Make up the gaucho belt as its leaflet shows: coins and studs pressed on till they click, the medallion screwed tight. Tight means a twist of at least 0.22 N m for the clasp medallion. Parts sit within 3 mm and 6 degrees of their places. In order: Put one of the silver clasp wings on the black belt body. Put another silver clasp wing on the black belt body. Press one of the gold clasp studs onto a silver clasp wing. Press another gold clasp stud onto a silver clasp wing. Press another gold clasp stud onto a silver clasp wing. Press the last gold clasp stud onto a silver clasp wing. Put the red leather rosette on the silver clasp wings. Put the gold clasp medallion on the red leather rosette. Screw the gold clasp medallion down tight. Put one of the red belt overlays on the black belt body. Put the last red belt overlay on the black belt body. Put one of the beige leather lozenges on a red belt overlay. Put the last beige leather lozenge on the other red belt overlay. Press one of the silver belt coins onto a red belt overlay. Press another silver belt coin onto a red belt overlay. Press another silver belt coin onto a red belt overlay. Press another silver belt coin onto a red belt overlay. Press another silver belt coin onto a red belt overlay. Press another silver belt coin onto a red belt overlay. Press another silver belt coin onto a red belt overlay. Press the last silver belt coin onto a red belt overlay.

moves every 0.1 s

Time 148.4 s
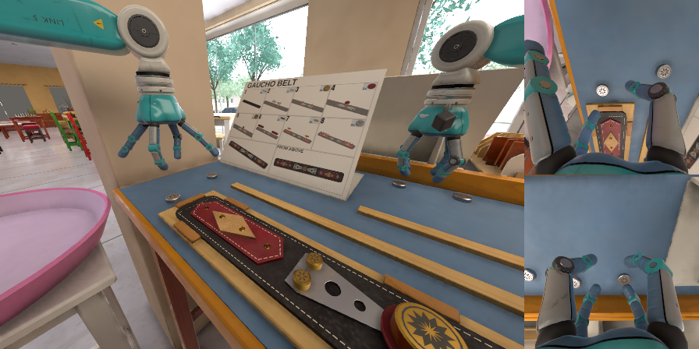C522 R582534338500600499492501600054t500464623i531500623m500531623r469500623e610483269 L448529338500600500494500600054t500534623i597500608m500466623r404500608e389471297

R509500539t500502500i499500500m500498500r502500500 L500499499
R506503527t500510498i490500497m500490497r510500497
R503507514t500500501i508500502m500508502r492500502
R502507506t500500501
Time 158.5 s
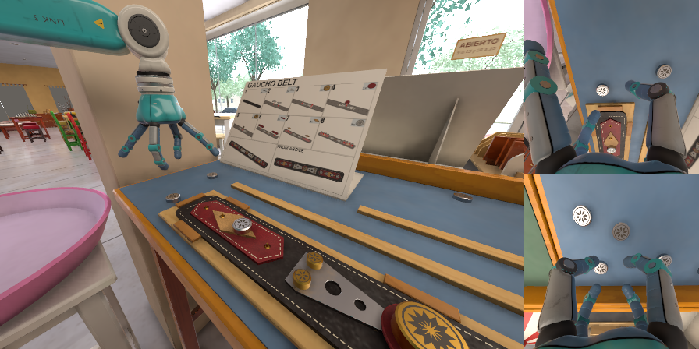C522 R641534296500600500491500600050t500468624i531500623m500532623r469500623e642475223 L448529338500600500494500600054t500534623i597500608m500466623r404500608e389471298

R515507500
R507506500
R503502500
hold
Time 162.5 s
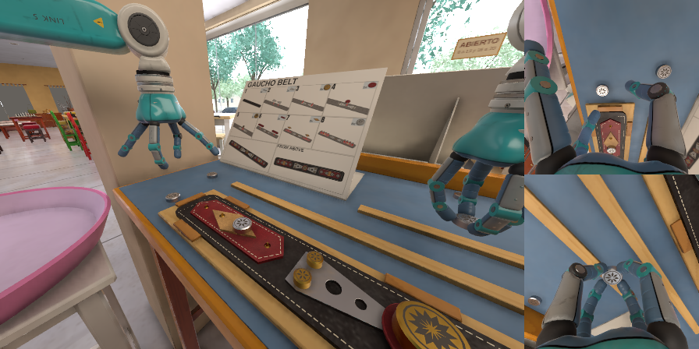C522 R565534295500600500417500556025t500482624i519500623m500521623r480500623e623486256 L448528338500600500494500600054t500534623i597500608m500466623r404500608e389471298

R445498499500483500500
R445497498500483501500
R444497498500483501500
R444498497500483500500
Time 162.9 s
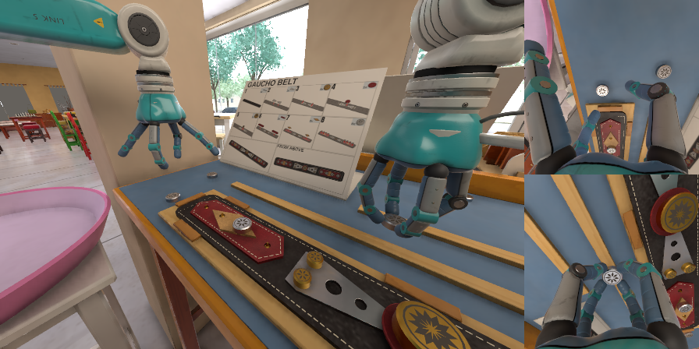C522 R538534294500600500405500530025t500482623i519500623m500521624r480500623e606488270 L448528338500600500494500600054t500534623i597500608m500466623r404500608e389471298

R444499496501483500500
R444498496501484500500
R445498497500484501500
R450498499500485501500
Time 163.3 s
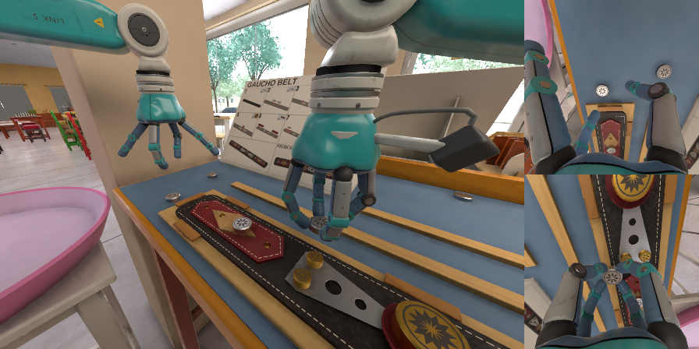C522 R514534293500600500400500506025t500482623i519500623m500521624r480500623e585488279 L448528338500600500494500600054t500534623i597500608m500466623r404500608e389471298

R457501500500487500500t500503499r504501498
R470506500500491500500
R483510500501495501500
R494510500501498501500
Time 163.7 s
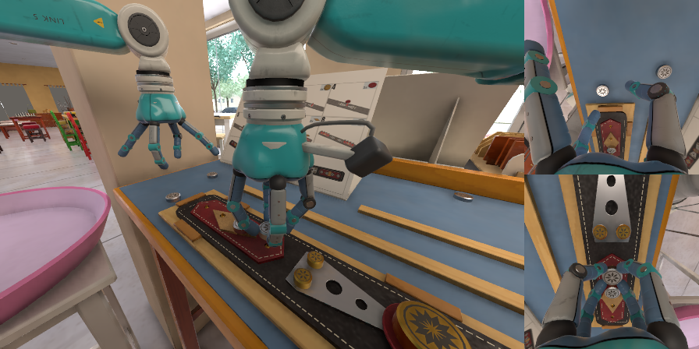C522 R500537293500600500400500492025t500482624i519500623m500521624r481500623e572489281 L448528338500600500494500600054t500534623i597500608m500466623r404500608e389471298

R499507499
R500504499
R500502500
hold
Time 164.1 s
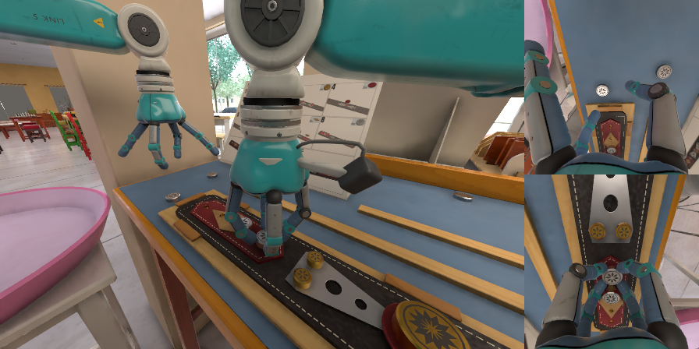C522 R500540293499600500400499491025t500482624i519500623m500521624r481500623e572490281 L448528338500600500494500600054t500534623i597500608m500466623r404500608e389471298

hold
hold
R501499499500500499500
R501500500
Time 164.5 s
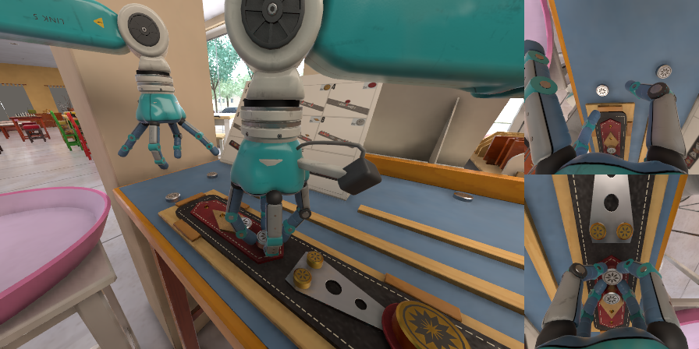C522 R500540293499600500400499491025t500482624i519500623m500521624r481500623e572490281 L448528338500600500494500600054t500534623i597500608m500466623r404500608e389471298

R500501500
R499502500
R499503500
R500503499
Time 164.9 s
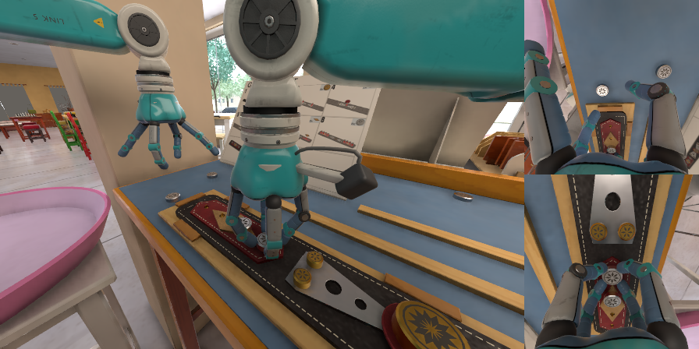C522 R500542294500600500400500491025t500482624i519500623m500521623r481500623e571491281 L448528338500600500494500600054t500534623i597500608m500466623r404500608e389471298

R500502499
hold
hold
Lt500502500i499500501m500498500r501500501
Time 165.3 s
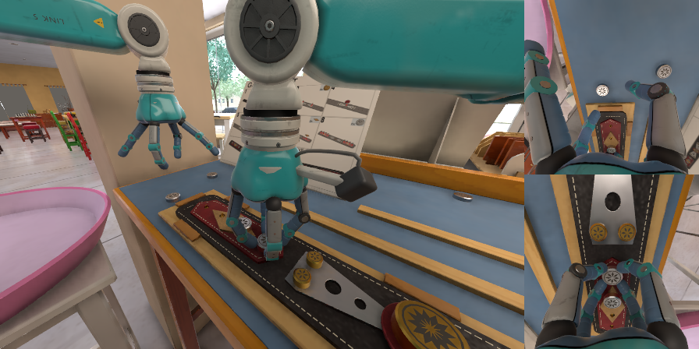C522 R500542294500600500400500491024t500483624i519500623m500520623r481500623e571491281 L448528338500600500494500600054t500534623i597500608m500466623r404500608e389471298

Lt500511503i493500506m500489503r506500506
Lt500523503i485500511m500475503r515500511
Lt500533500i479500513m500468500r520500513
Lt500527498i481500510m500471497r519500511
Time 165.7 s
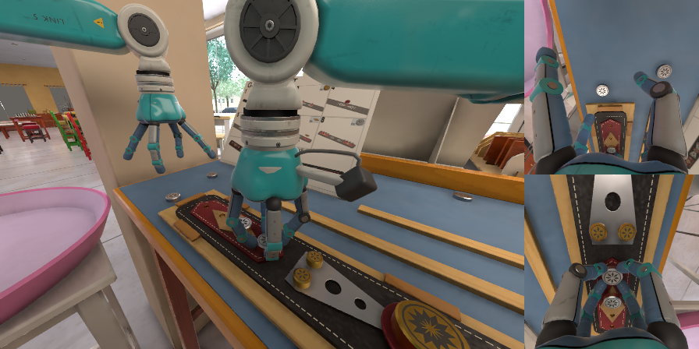C522 R500542294500600500400500491024t500482624i519500623m500520623r481500623e571491281 L448528338500600500494500600095t500554627i585500617m500446627r415500617e389471298

Lt500515497i488500506r512500506
Lt500508498
hold
hold
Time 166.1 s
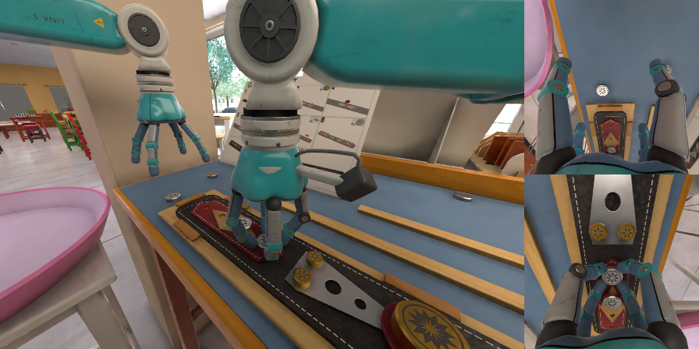C522 R500542294500600500400500491024t500482624i519500623m500520623r481500623e571491281 L448528338500600500494500600126t500572623i573500623m500428623r427500623e389471298

Lm500499500
R500497499t500501500i498500500m500498499r501500500 L503500505t500491500i491500500m500508500r509500500
R500490499t500501500i499500500m500499500r501500500 L508502515t500488500i488500500m500512500r512500500
R500483500t500499500i502500500m500502500r499500500 L516504526500499500500t500489500i489500500m500512500r511500500
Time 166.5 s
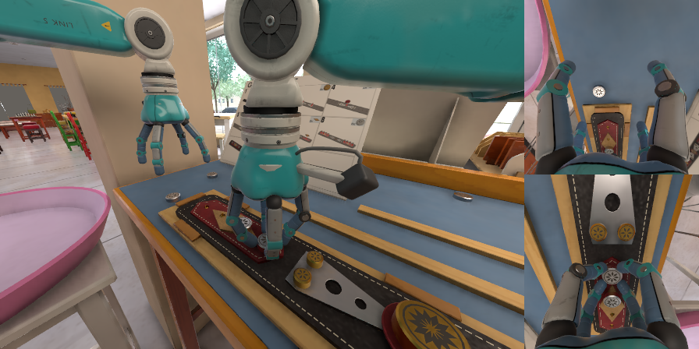C522 R500542294500600500400500491025t500482624i519500623m500521623r480500623e571491281 L449529340500600500494500600123t500568624i568500624m500432624r432500624e391472299

R502478500t500497500i504500500m500503500r497500500 L523506535t500492499i490500499m500510499r511500499
R508480499t500490500i508500500m500508500r492500500 L525507539500498500500t500494500i489500500m500511500r511500500
R516486497m500506500 L523506539t500495500i489500500m500511500r511500500
R527490497t500494499m500504500 L518507530501499500500t500494500i488500500m500512500r512500500
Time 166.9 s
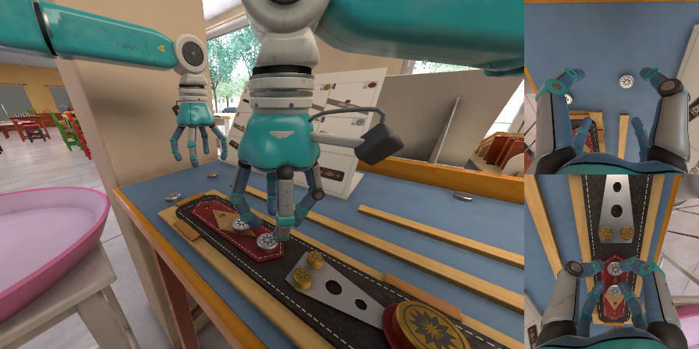C522 R504534293500600500400500491037t500475624i525500623m500525623r476500623e575487281 L460533358500600499491501600096t500556623i553500623m500447623r447500623e409476306

R539491498e538494493 L510508517t500493500i489500500m500512500r512500500
R546491498 L504508507t500492500i489500500m500512500r512500500
R548491497 L501506503t500492500i488500500m500512500r512500500
R543493496 Lt500492500i488500500m500511500r512500500
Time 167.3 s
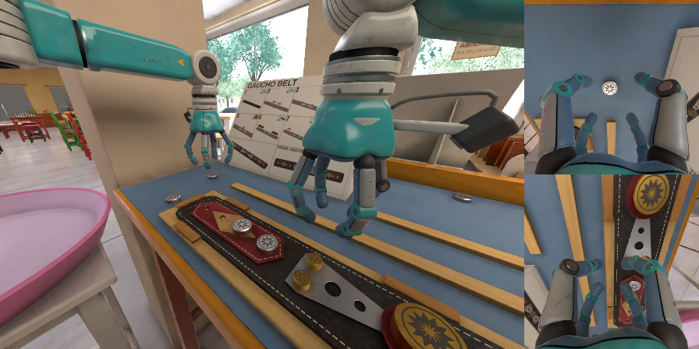C522 R519531293500600501400500491040t500473623i527500623m500527623r473500623e592485277 L463537363500600499491501600077t500549623i542500623m500459623r458500623e416478308

R534494497 Lt500492500i495500500m500505500r505500500
R522496498 Lt500489500i494500500m500505500r505500500
Lt500488500
R502498499 Lt500494499i487500497m500513497r513500497
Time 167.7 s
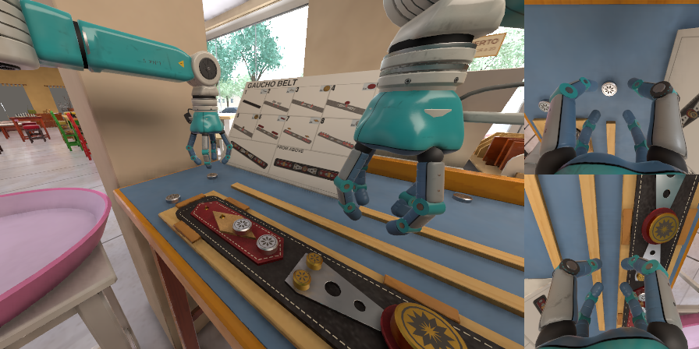C522 R532530292500600500400500491040t500473623i527500623m500527623r473500623e602485273 L463537363500600500491500600058t500538624i534500623m500467623r467500623e416478308

Lt500497500i498500500m500501500r501500500
L500499499t500498500i501500500
L500505498t500495500i497500501m500503501r503500501
L500515497t500495500m500504500r504500500
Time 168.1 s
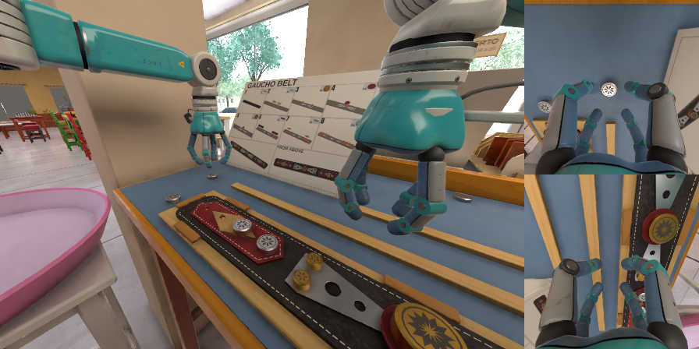C522 R532530292500600500400500491040t500473623i527500623m500527623r473500623e602485273 L463538363500600500491500600048t500532623i529500623m500470623r470500623e416479308

L499520496t500495500i495500500m500505500r505500500
L498520497t500495500i495500500m500505500r505500500
L498514499t500495500i495500500m500505500r505500500
L499507499t500495500i495500500m500505500r505500500
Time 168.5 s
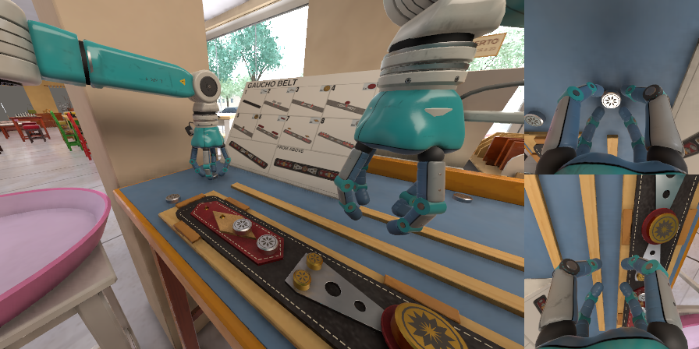C522 R532530292500600500400500491040t500473623i527500623m500527623r473500623e602485273 L462547362500600500491500600035t500525623i523500623m500477623r477500623e416483307

L500502499t500495500i495500500m500505500r505500500
L500500499t500495500i495500500m500505500r505500500
Lt500495500i495500500m500505500r505500500
Lt500495500i499500500m500501500r500500499
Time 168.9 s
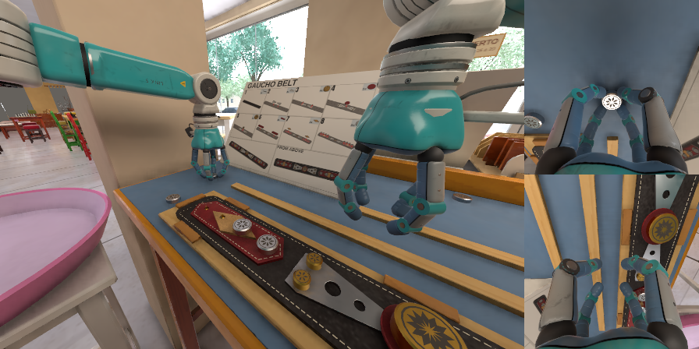C522 R532530292500600500400500491040t500473623i527500623m500527623r473500623e602485273 L462547362500600500491500600027t500520624i520500624m500480624r480500624e416483307

Lt500497499i495500498m500505498r505500498
hold
hold
L499494499
L499486500
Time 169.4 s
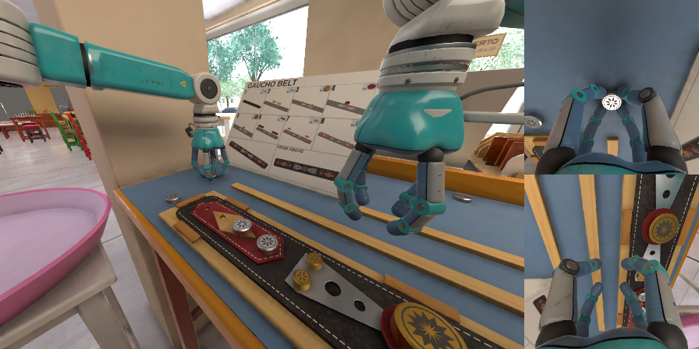C522 R532530292500600500400500491040t500473623i527500623m500527623r473500623e602485273 L462547362500600500491500600026t500520623i519500623m500480623r480500623e416483307

L500475500
L501470497
L503473491
L506480483
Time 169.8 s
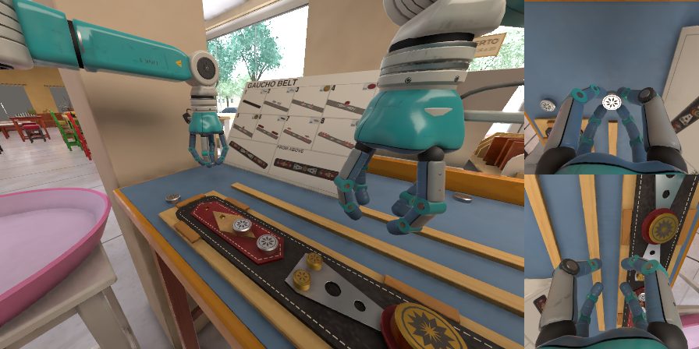C522 R532530292500600500400500491040t500473623i527500623m500527623r473500623e602485273 L463536361500600500491500600026t500520623i519500623m500481623r480500623e414478307

L509489472
L513495463
L515499456
L516499452
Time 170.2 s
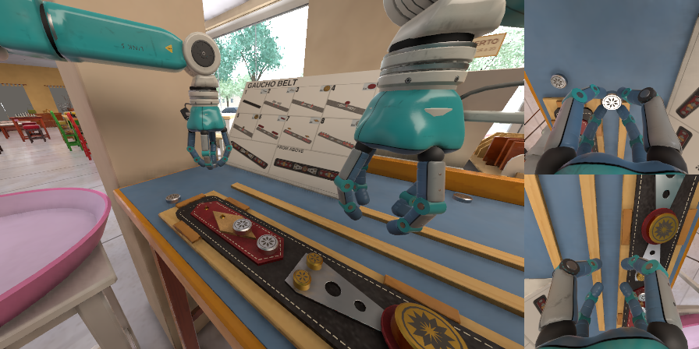C522 R532530292500600500400500491040t500473623i527500623m500527623r473500623e602485273 L468534346500600500491500600026t500520623i519500623m500481623r480500623e408476306

L517500450
L517500450
L517499450
L516498450e503498501
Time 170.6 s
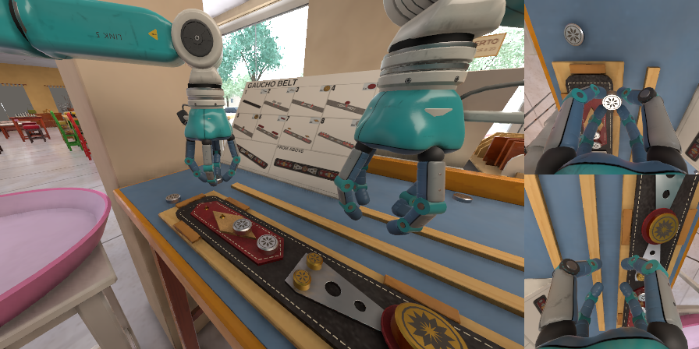C522 R532530292500600500400500491040t500473623i527500623m500527623r473500623e602485273 L474534328500600500491500600026t500520623i519500623m500481623r480500623e406476305

L515499456e506498502
L512501464
L508505477
L503509488
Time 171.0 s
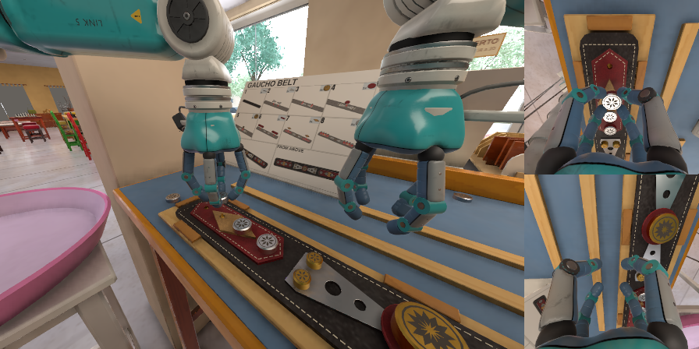C522 R532530292500600500400500491040t500473623i527500623m500527623r473500623e602484273 L481535310500600500491500600026t500520623i519500623m500481623r480500623e408476306

L501509494
L500506497
L500503499
L500501500
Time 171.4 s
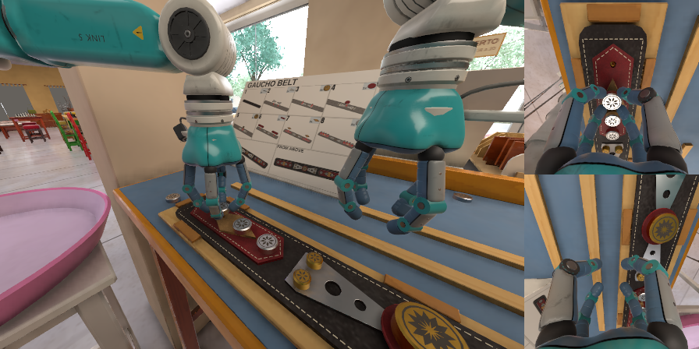C522 R532530292500600500400500491040t500473623i527500623m500527623r473500623e602484273 L481539309500600500491500600026t500520623i519500623m500481623r480500623e409479306

hold
hold
hold
L500499500
hold
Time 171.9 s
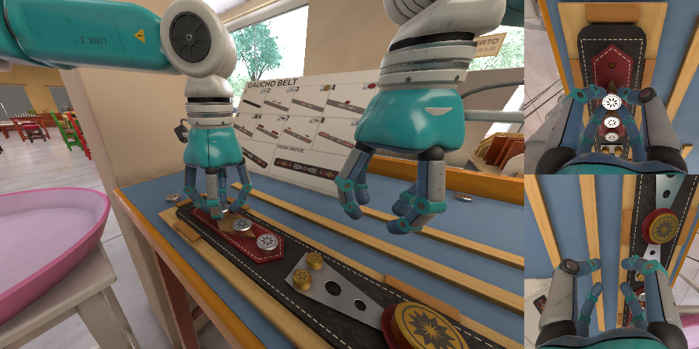C522 R532530292500600500400500491040t500473623i527500623m500527623r473500623e602484273 L481539309500600500491500600026t500520623i519500623m500481623r480500623e409479306

L500501499
L500503499
L500504499
L500504499
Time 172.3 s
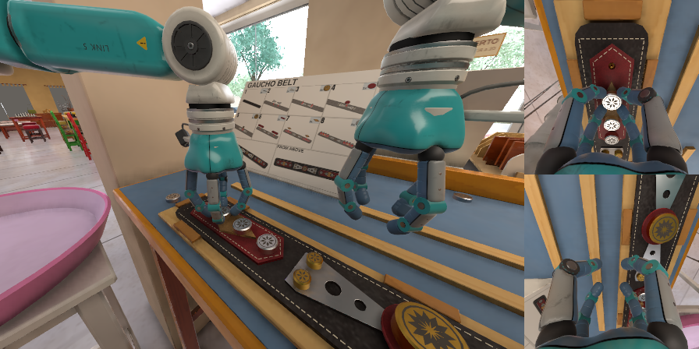C522 R532530292500600500400500491040t500473623i527500623m500527623r473500623e602484273 L481541309500600500491500600026t500520623i519500623m500481623r480500623e409480306

Li497499499r504499499
L499501499
hold
hold
R499498499 L500493499t500499499i498500499m500502499r502500499
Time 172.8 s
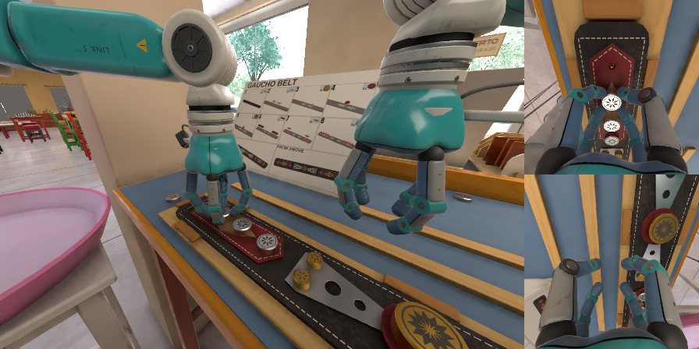C522 R532530292500600500400500491040t500473623i527500623m500527623r473500623e602484273 L481541309500600500491500600026t500520623i519500623m500481623r480500624e409480306

L500485499t500499500i499500500m500501500r501500500
R499497499 L499479501t500501500i502500500m500498500r499500500
L497479502500502500500t500507500i508500500m500492500r493500500
L490486506500507500500t500513500i513500500m500487500r488500500
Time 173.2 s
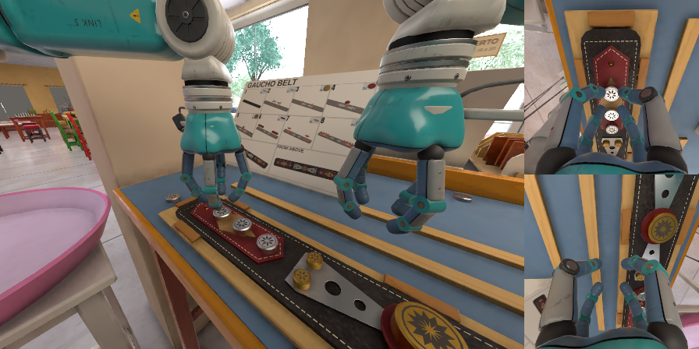C522 R532529292500600500400500491040t500473623i527500623m500527623r473500623e601484274 L481535310500600500492500600028t500521623i520500623m500479623r479500623e408476306

L482494512500513500500t500511500r489500500
L471498521500521500500
L463499527500527500500t500502500
L458500529500530500500
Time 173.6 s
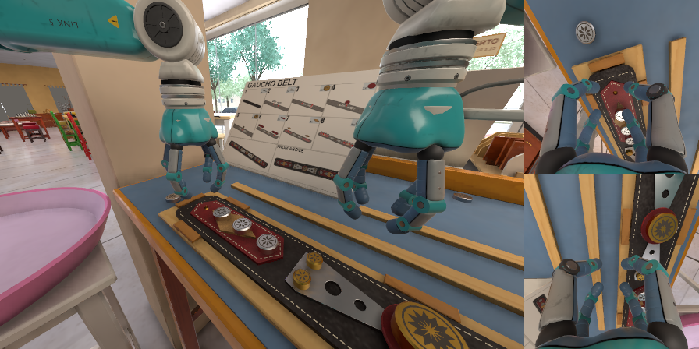C522 R532529292500600500400500491040t500473623i527500623m500527623r473500623e601484273 L467534319500600500526500597049t500531623i531500623m500469623r469500623e399475303

L459500529501530500500
L462499527501527500500
L467499523500524500500
L478503515500516500500
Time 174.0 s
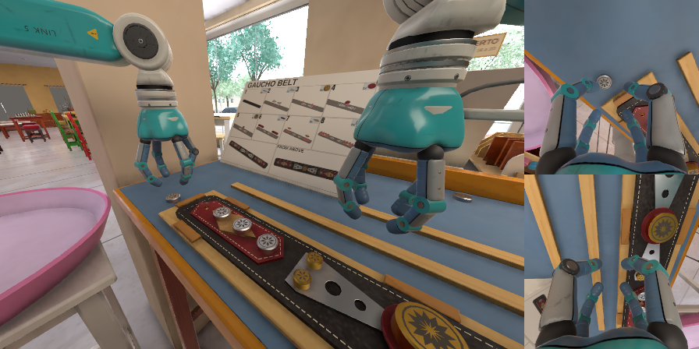C522 R532529292500600500400500491040t500473623i527500623m500527623r473500623e602484273 L452535330500600500559500581050t500531623i531500623m500468623r468500623e388474297

L489507508500509500500
L495506503
L498502501500502500500
hold
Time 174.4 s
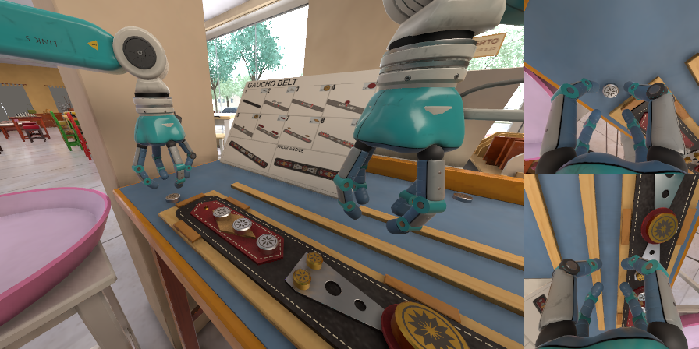C522 R532529292500600500400500491040t500473623i527500623m500527623r473500623e601484273 L450537332500600499564500577050t500531623i531500623m500468623r468500623e387475297

L500499499
hold
hold
L500508496501500500500t500496500i496500500m500504500r505500500
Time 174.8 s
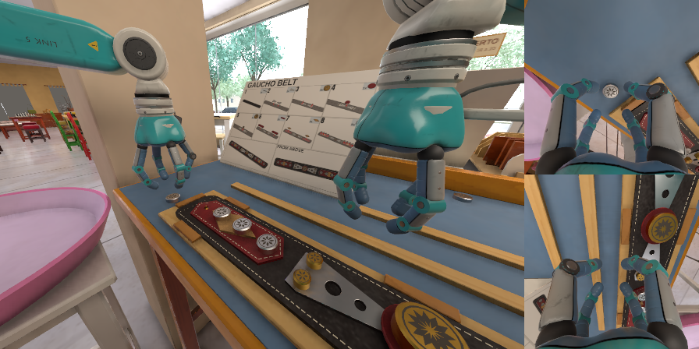C522 R532529292500600500400500491040t500473623i527500623m500527623r473500623e601484273 L450538332500600500564500577050t500531623i531500623m500469623r468500623e387475297

L500518494t500495500i495500500m500505500r506500500
L500520494t500495500i495500500m500505500
L500516497t500495500i495500500m500505500r506500500
L500509498t500495500i495500500m500505500r506500500
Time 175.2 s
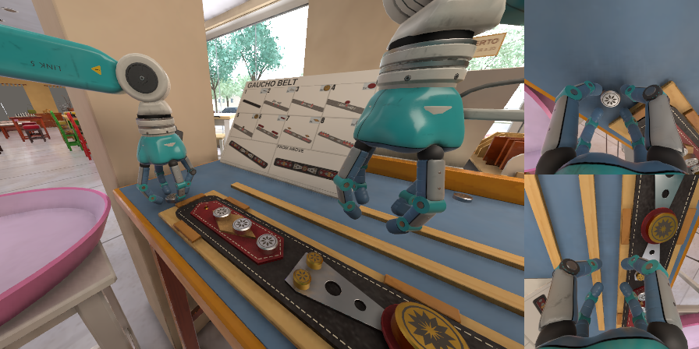C522 R532529292500600500400500491040t500473623i527500623m500527623r473500623e601484273 L450546330500600500564500577038t500525623i526500623m500474623r475500623e387479296

L499504499t500495500i495500500m500505500r506500500
Lt500495500i495500500m500505500r506500500
Lt500495500i495500500m500505500r506500500
Lt500495500i495500500m500505500r506500500
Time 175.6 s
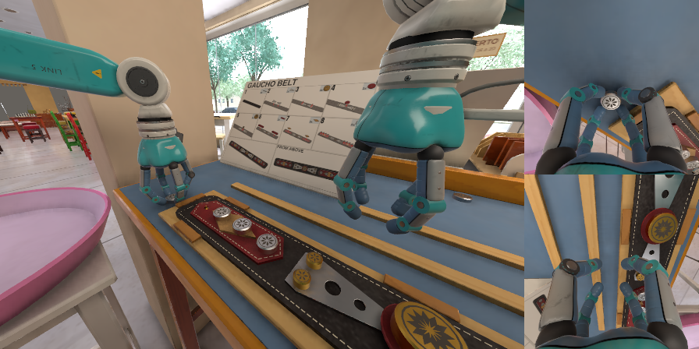C522 R532529292500600500400500491040t500473623i527500623m500527623r473500623e601484274 L450547330501600500564499577028t500520623i521500623m500479623r480500623e387480296

Lt500495500i495500500m500505500r506500500
Lt500498498i496500498m500503498r504500498
Lt500498498i496500498m500504498r504500497
L499499499
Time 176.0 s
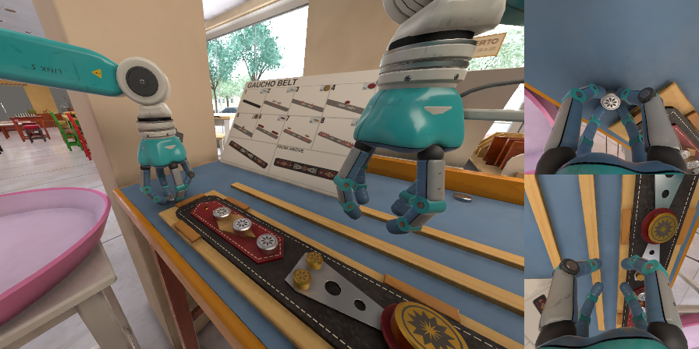C522 R532529292500600500400500491040t500473623i527500623m500527623r473500623e601484273 L450547330501600500564499577026t500519623i520500623m500480623r482500623e387480296

L499492500r504500498e501492501
L499483500m500503499e501488501
L500474500
L502472497500502500500
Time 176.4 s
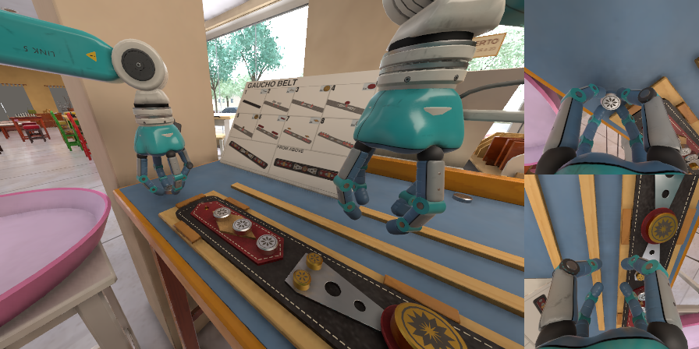C522 R532529292500600500400500491040t500473623i527500623m500527623r473500623e601484273 L450540330500600500564499577026t500519623i520500623m500480623r482500623e386476296

L508477493500509500500
L517485488500518500500
L530493481500529500500
L539497476500537500500
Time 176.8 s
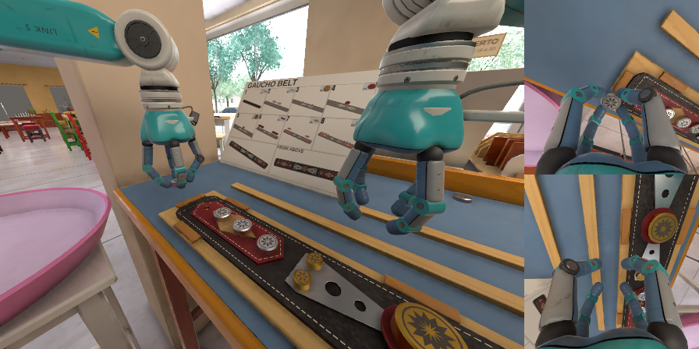C522 R532530292500600500400500491040t500473623i527500623m500527623r473500623e602484273 L457535326500600500582500558026t500519623i520500623m500480623r482500623e390474298

L539498476500537500500
L533499480500533500500
L523504485500523500500
L513509491500513500500
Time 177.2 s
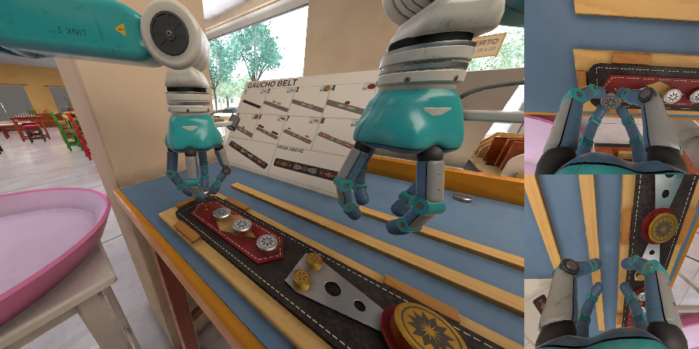C522 R532530292500600500400500491040t500473623i527500623m500527623r473500623e601484273 L472537317500600500599500512026t500519623i520500623m500480623r482500623e400476303

L505510496500506500500
L501507498
L499503499
L499501500
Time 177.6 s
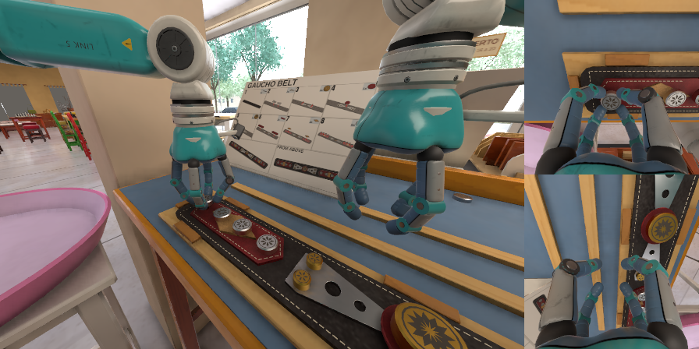C522 R532530292500600500400500491040t500473623i527500623m500527623r473500623e601484273 L472540317500600500600500509026t500519623i520500623m500480623r482500623e402478304

hold
L500498500
hold
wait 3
L500499499
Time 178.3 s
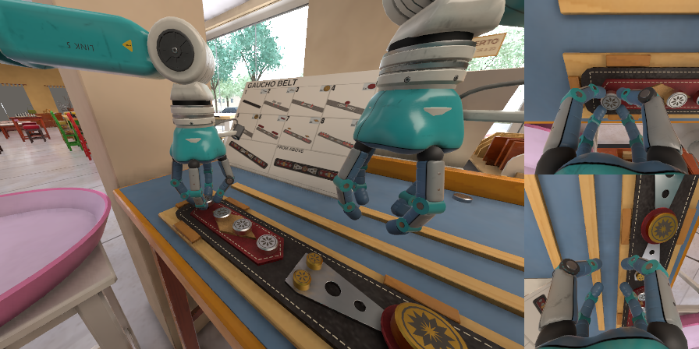C522 R532530292500600500400500491040t500473623i527500623m500527623r473500623e601484273 L472540317500600500600500509026t500519623i520500623m500480623r482500623e402478304

L500500498
L500502498
L500504499
L500505499
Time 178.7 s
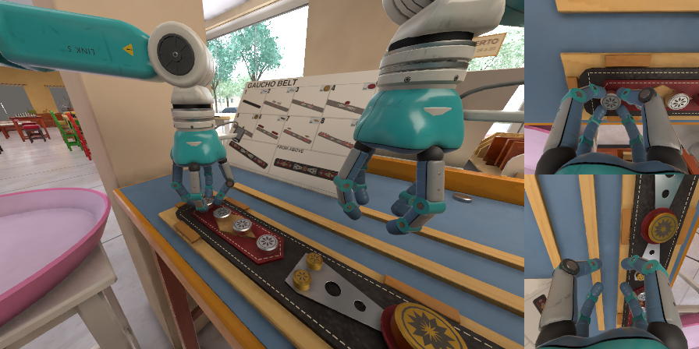C522 R532530292500600500400500491040t500473623i527500623m500527623r473500623e601484273 L473541317500600500600500509026t500519623i520500623m500480623r482500623e402479304

L500504499
hold
hold
hold
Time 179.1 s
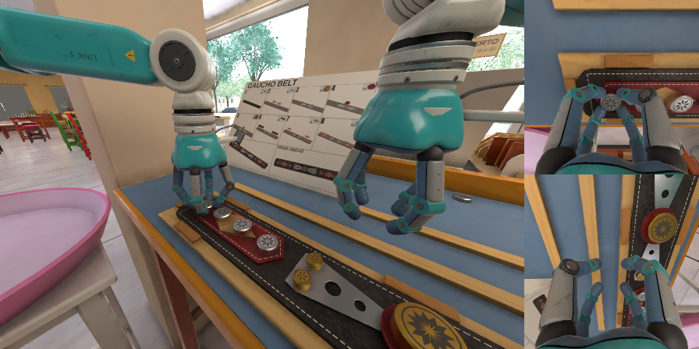C522 R532530292500600500400500491040t500473623i527500623m500527623r473500623e601484274 L473543317500600500600500509025t500519623i520500623m500480623r481500623e402480304

L500493499t500499500i498500499m500502499r502500500
L500486498t500501500i500500501m500500501r501500500
L500478498t500502500i501500500m500498500r498500500
L500474498t500507500i508500500m500493500r491500500
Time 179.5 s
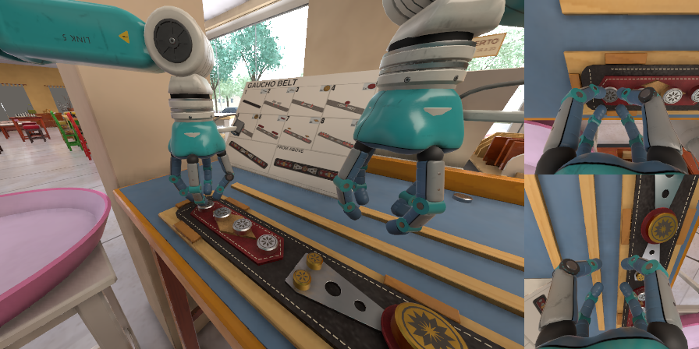C522 R532530292500600500400500491040t500473623i527500623m500527623r473500623e601484273 L473538316500600500600500509026t500519623i520500623m500480623r482500623e401477304

L499473498t500507500i507500500m500493500
L499476498
L500484498t500503500
L500494499
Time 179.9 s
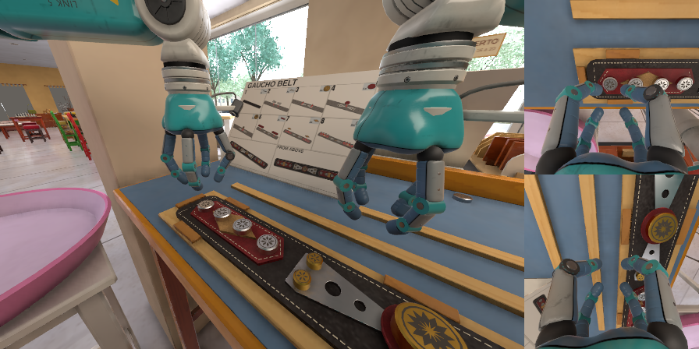C522 R532530292500600500400500491040t500473623i527500623m500527623r473500623e601484273 L472529316500600500600500509039t500526623i526500623m500473623r474500623e401473304

hold
hold
hold
B500500497
B499500491
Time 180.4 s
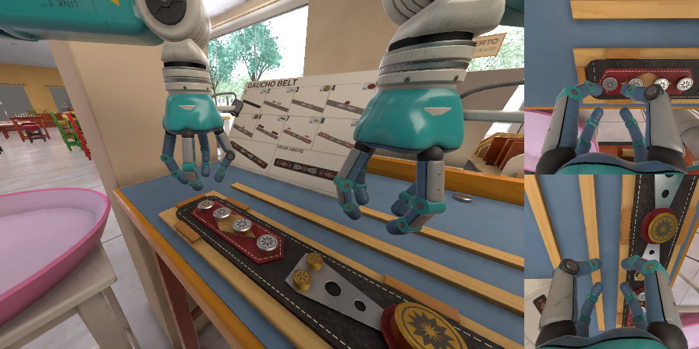C522 R532529292500600500400500491040t500473623i527500623m500527623r473500623e601484274 L472529316500600500600500509040t500527623i526500623m500473623r474500623e401473303

B498500483
B497500475
B496499469
B496498463
